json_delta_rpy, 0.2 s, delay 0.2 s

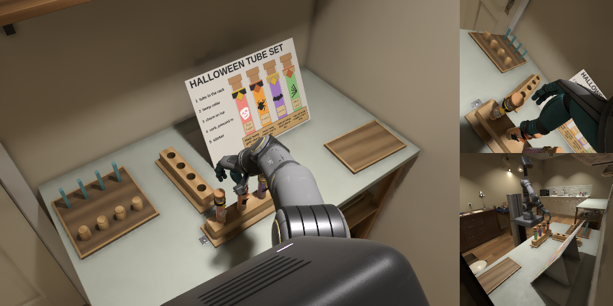R 416 -132 191, 0 0 -100, 99 13 0, 44, tips 13 11 105, 20 67 105, 6 68 105. Base. Camera -71 211 960, 55 -39 -74, -57 -82 0

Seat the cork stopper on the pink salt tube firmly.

{"arm": {"position": {"x": -0.3, "y": 0.8, "z": -12.3}, "rotation": {"roll": -0.1, "pitch": 0.0, "yaw": 0.4}}}
